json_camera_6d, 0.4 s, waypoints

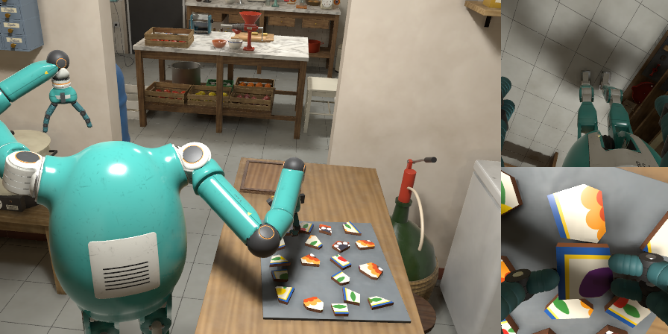R 129 213 1615, -4 89 46, -31 -45 84, 41, tips 0 -29 130, 12 27 131, -12 30 131. L -657 -149 1701, -5 89 46, 95 -11 31, 126, tips 0 75 145, 12 -74 147, -12 -74 147. Base. Camera 993, 4 -89 -46
{"right": {"position": [0.129, 0.213, 1.615], "rotation": [-0.949, 0.111, -0.295, -0.313, -0.446, 0.839], "gripper": 0.041, "thumb": [0.000, -0.029, 0.130], "index": [0.012, 0.027, 0.131], "middle": [-0.012, 0.030, 0.131]}, "left": {"position": [-0.657, -0.149, 1.701], "rotation": [-0.321, -0.450, 0.833, 0.946, -0.110, 0.305], "gripper": 0.126, "thumb": [0.000, 0.075, 0.145], "index": [0.012, -0.074, 0.147], "middle": [-0.012, -0.074, 0.147]}, "base": [0.000, 0.000, 0.000]}

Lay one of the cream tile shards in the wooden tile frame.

{"right": {"position": [0.090, 0.151, 1.719], "rotation": [-0.976, 0.065, -0.207, -0.213, -0.458, 0.863], "gripper": 0.026, "thumb": [0.000, -0.021, 0.127], "index": [0.012, 0.020, 0.128], "middle": [-0.012, 0.023, 0.129]}, "left": {"position": [-0.657, -0.149, 1.701], "rotation": [-0.322, -0.449, 0.834, 0.946, -0.112, 0.305], "gripper": 0.126, "thumb": [0.000, 0.075, 0.145], "index": [0.012, -0.074, 0.147], "middle": [-0.012, -0.074, 0.147]}, "base": [0.000, 0.000, 0.001]}
